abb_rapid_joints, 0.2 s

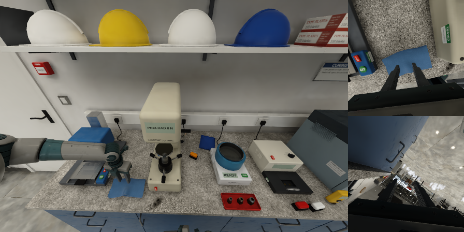R joints -6 23 -50 89 103 -39 45, 257 88 799, 0 96 -27, -87 -13 -48, 60. L joints 82 53 -117 113 70 -62 60, 493 312 948, 0 1 -100, -11 -99 -1, 45. Torso joints 915. Camera 142 4 1659, 83 2 -56, 3 -100 0
T_ROB_R: MoveAbsJ [-5.6,22.8,-49.7,89.0,102.8,-39.5,44.5], vmax, fine, tool0;
T_ROB_R: g_MoveTo 60.5;
T_ROB_L: MoveAbsJ [81.9,53.1,-117.0,113.4,70.2,-62.2,60.3], vmax, fine, tool0;
T_ROB_L: g_MoveTo 44.8;
Set_torso [915.0];

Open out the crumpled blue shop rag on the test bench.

T_ROB_R: MoveAbsJ [-5.6,22.8,-49.8,89.0,102.8,-39.5,44.6], vmax, fine, tool0;
T_ROB_L: MoveAbsJ [81.3,53.6,-116.5,114.1,69.7,-62.5,67.1], vmax, fine, tool0;
